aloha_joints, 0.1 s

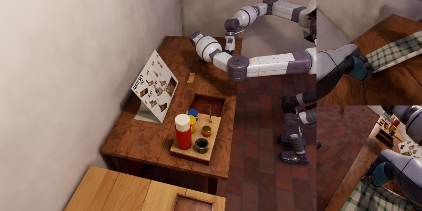R joints 117 57 -83 116 104 -60 -34, 633 -117 45, 0 -1 -100, 5 100 -1, 0, tips 21 47 154, 31 63 155, 6 61 155. L joints 120 16 -84 68 105 -61 -39, 858 -132 44, 0 0 -100, -9 100 0, 0, tips 20 -49 154, 31 -62 155, 6 -58 153. Torso joints 280. Base. Camera 572 1423 1027, 31 -66 -69, -94 -31 -13
[2.093, 0.279, -1.472, 1.187, 1.833, -1.065, -0.676, 0.00, 0.020, -0.049, 0.154, 0.031, -0.062, 0.155, 0.006, -0.058, 0.153, 2.034, 0.988, -1.451, 2.017, 1.819, -1.039, -0.593, 0.00, 0.021, 0.047, 0.154, 0.031, 0.063, 0.155, 0.006, 0.061, 0.155, 0.280, 0.000, 0.000, 0.000]

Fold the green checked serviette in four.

[2.074, 0.303, -1.477, 1.199, 1.830, -1.053, -0.695, 0.00, 0.026, -0.081, 0.140, 0.028, -0.040, 0.145, 0.007, -0.051, 0.149, 2.015, 0.966, -1.468, 2.020, 1.781, -1.004, -0.574, 0.00, 0.025, 0.080, 0.140, 0.028, 0.040, 0.144, 0.007, 0.051, 0.149, 0.279, 0.000, 0.000, 0.000]
